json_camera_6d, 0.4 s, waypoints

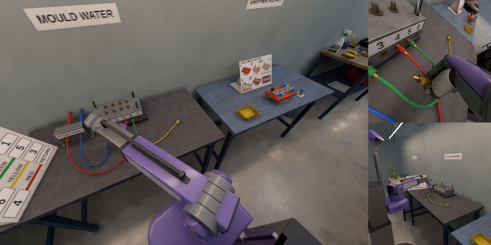R -406 80 888, -21 65 73, 83 -28 49, 13, tips 13 31 123, 24 59 122, 7 59 124, -8 29 67, -17 31 59. Base. Camera 808, 0 -67 -75
{"arm": {"position": [-0.406, 0.080, 0.888], "rotation": [-0.521, -0.711, 0.473, 0.826, -0.280, 0.489], "gripper": 0.013, "thumb": [0.013, 0.031, 0.123], "index": [0.024, 0.059, 0.122], "middle": [0.007, 0.059, 0.124], "ring": [-0.008, 0.029, 0.067], "little": [-0.017, 0.031, 0.059]}, "base": [0.000, 0.000, 0.000]}

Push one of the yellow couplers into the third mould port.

{"arm": {"position": [-0.437, 0.065, 0.937], "rotation": [-0.412, -0.757, 0.508, 0.893, -0.224, 0.390], "gripper": 0.000, "thumb": [0.016, 0.045, 0.119], "index": [0.022, 0.054, 0.121], "middle": [0.006, 0.052, 0.121], "ring": [-0.008, 0.029, 0.064], "little": [-0.016, 0.031, 0.060]}, "base": [0.000, 0.000, 0.000]}
